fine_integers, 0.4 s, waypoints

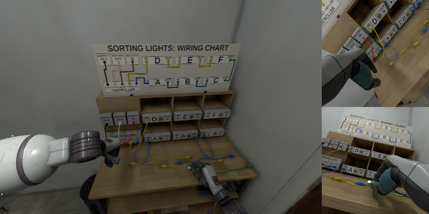R 595 -196 42, 72 44 -54, 62 -4 79, 0, tips 21 43 153, 24 71 155, 9 56 79. L 543 237 184, 3 18 -98, -99 14 0, 11, tips 22 -36 153, 24 -80 155, 9 -55 93. Base. Head 0 29. Camera 157 0 695, 88 0 -48, 0 -100 0
59458,-19601,4226,16045,19349,13055,48,2135,4295,15284,2414,7132,15510,889,5634,7866,54265,23681,18406,-19668,22630,1742,1064,2163,-3604,15335,2351,-7962,15468,858,-5455,9270,0,0,0,-12,5008

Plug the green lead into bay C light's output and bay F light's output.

59422,-19432,3189,16995,20111,12729,53,2334,5118,15015,2607,6262,15228,889,5640,7865,54251,23691,18391,-19669,22632,1740,1068,2164,-3564,15326,2342,-7948,15467,857,-5460,9286,-1,-3,2,-12,5011
